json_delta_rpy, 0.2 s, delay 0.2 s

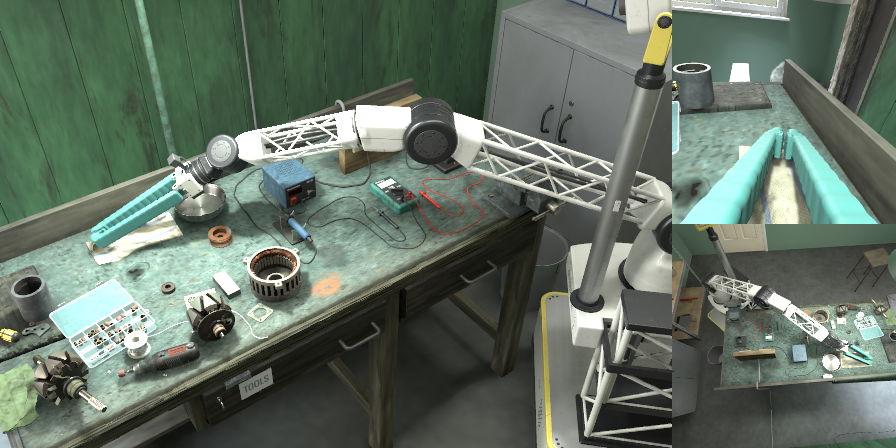R -237 1496 40, -36 81 -47, 91 41 0, 1. Camera -1452 581 1199, 75 17 -64, 20 -98 -3

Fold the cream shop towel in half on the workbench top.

{"arm": {"position": {"x": 0.2, "y": 0.7, "z": -1.6}, "grip": 0.00}}
